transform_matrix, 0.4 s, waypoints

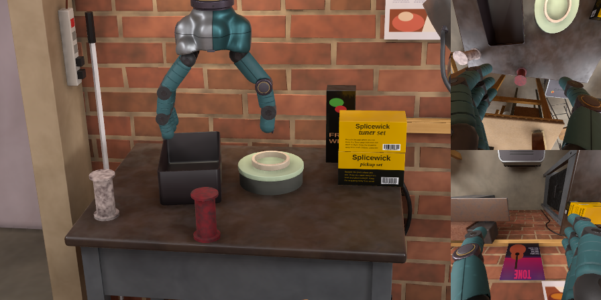R 715 48 1234, 0 0 -100, 0 100 0, 202, tips 0 -119 232, 37 116 235, 0 116 235, -37 116 235. L 470 678 1167, -1 1 -100, 11 -99 -1, 170, tips 0 103 232, 37 -96 235, 0 -96 235, -37 -96 235. Camera -938 386 1690, 91 18 -38, 17 -98 -4
right matrix: -1.000 0.000 0.000 0.715 0.000 1.000 -0.002 0.048 0.000 -0.002 -1.000 1.234; gripper: 0.202; thumb: 0.000 -0.119 0.232; index: 0.037 0.116 0.235; middle: 0.000 0.116 0.235; ring: -0.037 0.116 0.235
left matrix: 0.994 0.109 -0.014 0.470 0.109 -0.994 0.012 0.678 -0.013 -0.013 -1.000 1.167; gripper: 0.170; thumb: 0.000 0.103 0.232; index: 0.037 -0.096 0.235; middle: 0.000 -0.096 0.235; ring: -0.037 -0.096 0.235

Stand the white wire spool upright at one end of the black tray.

right matrix: -1.000 0.000 -0.001 0.715 0.000 1.000 -0.001 0.048 0.001 -0.001 -1.000 1.234
left matrix: 0.971 0.238 -0.018 0.467 0.239 -0.970 0.045 0.778 -0.007 -0.048 -0.999 1.144; gripper: 0.143; thumb: 0.000 0.090 0.233; index: 0.037 -0.078 0.235; middle: 0.000 -0.078 0.235; ring: -0.037 -0.078 0.235
